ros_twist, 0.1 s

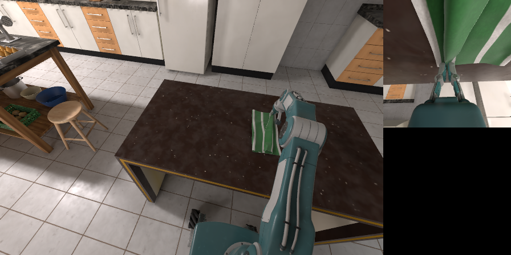R 784 -128 18, 42 0 -91, 0 100 0, 3. Base. Camera 18 174 679, 62 16 -77, 25 -97 0

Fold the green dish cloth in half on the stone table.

twist: {linear: {x: -0.002, y: 0.009, z: 0.004}, angular: {x: 0.00, y: 0.00, z: 0.00}}
gripper: {position: 0.018}
cmd_vel: {linear: {x: 0.000, y: 0.000}, angular: {z: 0.00}}
